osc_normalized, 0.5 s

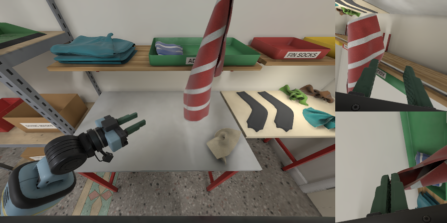R 559 -146 1342, 95 -1 -31, -31 -1 -95, 3. L 464 109 985, 70 -69 -18, 70 71 0, 40. Base. Head 0 46. Camera 200 0 1298, 70 0 -72, 0 -100 0

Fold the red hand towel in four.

[-0.010, 0.028, 0.006, 0.007, 0.001, 0.190, 0.89, 0.000, 0.000, 0.000, 0.000, 0.000, 0.000, 0.26, 0.000, 0.000, 0.000, 0.000, 0.000]
